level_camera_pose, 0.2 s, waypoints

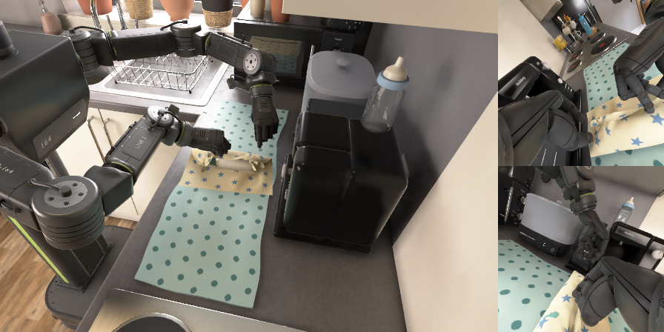R -56 541 636, 38 87 31, 93 -35 -14, 0, tips 18 36 68, 15 37 103, 5 37 63, -9 33 56, -19 32 50. L 41 508 632, 0 100 -7, -17 7 98, 9, tips 12 -24 105, 13 -55 105, 5 -36 63, -8 -34 55, -17 -33 50. Camera 615, 2 69 72, 100 -3 0
R486635409538587531593465486000t500500500i500500500m500500500r500500500l500500500 L510627408500600493483507598009t500500500i500500500m500500500r500500500l500500500

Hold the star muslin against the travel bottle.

R486637410t500501500i500502500m500500501 L512632403500600499478501598009t500500499m501500500r500500499
